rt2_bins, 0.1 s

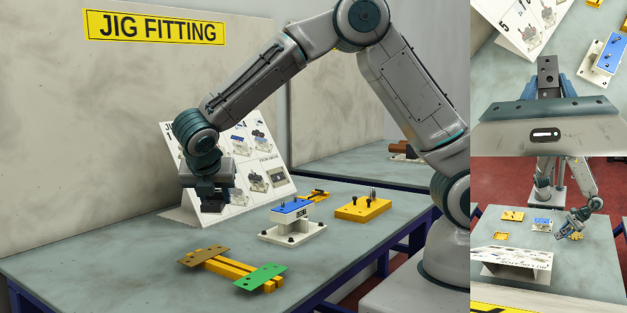R 515 222 112, 38 -55 -75, -82 -57 0, 44. Camera -159 858 376, 68 -71 -18, -73 -69 -4

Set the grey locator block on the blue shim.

0 119 112 130 128 128 113 177
